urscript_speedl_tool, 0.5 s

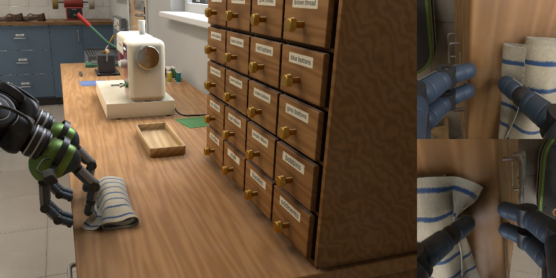R -247 405 784, 27 96 8, -92 28 -27, 22, tips 0 -20 146, 12 19 147, -12 19 146. L -279 406 897, 27 96 9, 92 -28 29, 22, tips 0 20 146, 12 -19 146, -12 -19 146. Base. Camera 426, 0 31 95, 100 -1 0

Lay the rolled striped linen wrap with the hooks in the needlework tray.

speedl(in_tool([0.000, 0.018, -0.021, -0.43, -0.01, 0.00]), a=5) # right
rq_move(211) # right
set_thumb([0.000, 0.000, 0.000]) # right
set_index([0.000, 0.000, 0.000]) # right
set_middle([0.000, 0.000, 0.000]) # right
speedl(in_tool([0.000, -0.020, -0.020, 0.43, 0.00, 0.01]), a=5) # left
rq_move(210) # left
set_thumb([0.000, 0.000, 0.000]) # left
set_index([0.000, 0.000, 0.000]) # left
set_middle([0.000, 0.000, 0.000]) # left
set_base([0.000, 0.000, 0.000])
